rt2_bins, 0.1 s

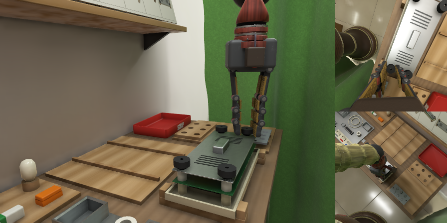R 452 -213 906, 0 0 -100, 97 -26 0, 24. Camera 705 248 1056, -16 -96 -22, -98 18 -3

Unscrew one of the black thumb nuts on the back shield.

0 128 128 128 128 128 174 212
